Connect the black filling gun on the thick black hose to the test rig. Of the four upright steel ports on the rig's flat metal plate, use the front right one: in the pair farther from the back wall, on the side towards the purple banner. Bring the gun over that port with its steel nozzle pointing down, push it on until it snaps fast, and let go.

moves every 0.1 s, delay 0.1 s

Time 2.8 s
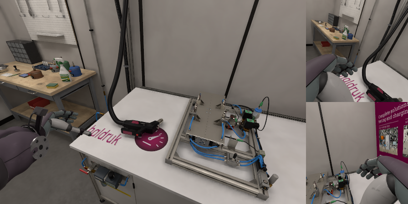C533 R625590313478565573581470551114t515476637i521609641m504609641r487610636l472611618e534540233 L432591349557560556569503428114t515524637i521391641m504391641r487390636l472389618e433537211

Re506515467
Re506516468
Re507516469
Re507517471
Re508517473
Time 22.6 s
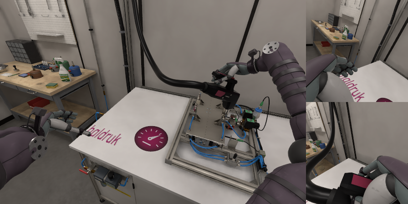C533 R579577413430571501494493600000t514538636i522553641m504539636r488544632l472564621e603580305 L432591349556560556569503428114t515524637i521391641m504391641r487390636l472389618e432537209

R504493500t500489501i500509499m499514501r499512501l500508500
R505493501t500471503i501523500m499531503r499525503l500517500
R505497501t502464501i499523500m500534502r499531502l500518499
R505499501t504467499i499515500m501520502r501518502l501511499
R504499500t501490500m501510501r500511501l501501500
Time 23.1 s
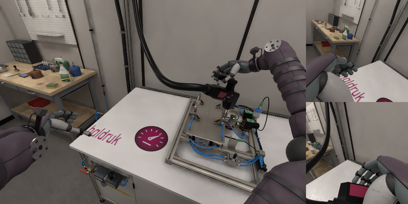C533 R581574415430572502496493600066t516495638i522578640m504575640r488575635l472584620e602579307 L432591349556560556569503428114t515524637i521391641m504391641r487390636l472389618e433537210

R503497499t500506501r500503501
R503497499t499511501
R503495499t500507500l500499500
R505494499t500506500
R506493499t500504500
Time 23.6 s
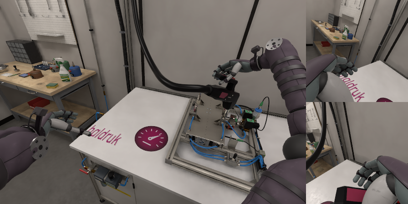C533 R583573415430572502496493600058t515505639i522578640m504577640r487578636l473581621e600578308 L432591349556560556569503428114t515524637i521391641m504391641r487390636l472389618e433537210

R508490497499503500500t500504500
R510485496499506500500
R512476492500510500500
R514466489500514500500t502504500
R514453482500518500500t503505500e495473473
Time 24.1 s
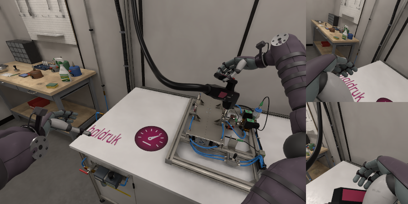C533 R587567414431572509506494600055t514507640i522578640m504577640r487578636l473581621e599574305 L432591349556560556569503428114t515524637i521391641m504391641r487390636l472389618e433537210

R512445477500520499500t502501500e491469468
R508445474500519499500t500498500
R504453477500515500500
R501470484500509500500
R500484492
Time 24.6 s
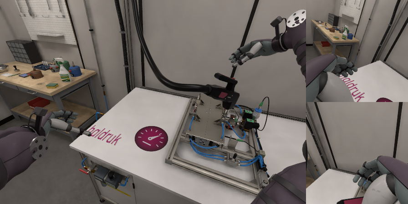C533 R591548407435572525530494595056t515507640i522578640m504577640r487578636l473581621e595563295 L432591349557560556569503428114t515524637i521391641m504391641r487390636l472389618e433537211

hold
R499497498
hold
hold
hold
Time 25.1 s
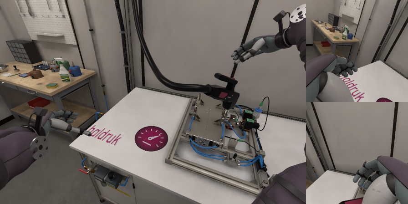C533 R591546406435572526531494595056t515507640i522578640m504577640r487578636l473581621e595562294 L432591349556560556569503428114t515524637i521391641m504391641r487390636l472389618e433537210

hold
hold
hold
hold
hold
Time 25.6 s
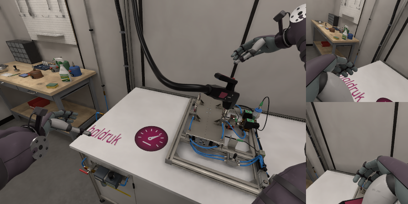C533 R591546406435572525530494595056t515507640i522578640m504577640r487578636l473581621e595562294 L432591349556560556569503428114t515524637i521391641m504391641r487390636l472389618e433537210

done
